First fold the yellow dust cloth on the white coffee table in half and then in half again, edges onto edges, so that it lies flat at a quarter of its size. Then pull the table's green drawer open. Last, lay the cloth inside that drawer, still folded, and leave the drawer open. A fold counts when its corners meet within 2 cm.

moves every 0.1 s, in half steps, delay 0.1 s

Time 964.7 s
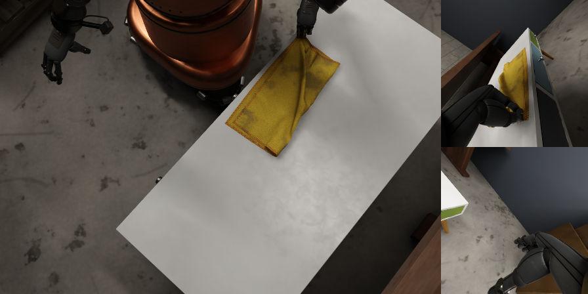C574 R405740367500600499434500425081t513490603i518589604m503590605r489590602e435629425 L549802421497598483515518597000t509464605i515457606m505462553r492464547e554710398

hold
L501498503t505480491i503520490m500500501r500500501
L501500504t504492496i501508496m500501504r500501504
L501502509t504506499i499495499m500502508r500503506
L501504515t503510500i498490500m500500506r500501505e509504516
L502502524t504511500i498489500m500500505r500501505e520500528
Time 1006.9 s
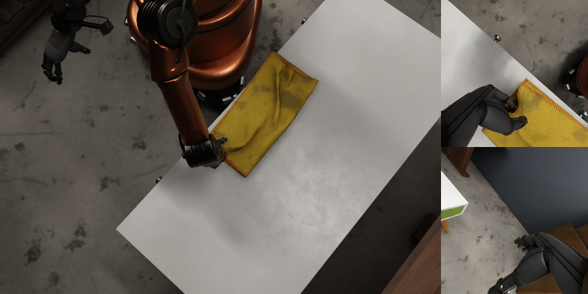C574 R405740367500600499434500425081t513490603i518589604m503590605r489590602e435629425 L493797335548561563537421548004t513473604i514451605m506463562r492466555e469695368

Lt500496500
Lt500496500i501505500
Lt500496500i501505499
Lt500496500i501505499
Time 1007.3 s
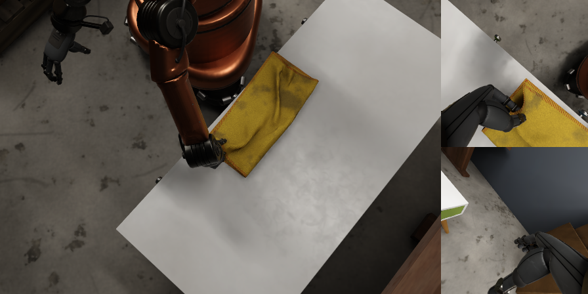C574 R405740367500600499434500425081t513490603i518589604m503590605r489590602e435629425 L493797335548561563537421548000t513469604i514455606m506463562r492466555e469695368

Lt500495500i501505499
Lt500494500i501506498
Li500503499
Lt500492497i501508497
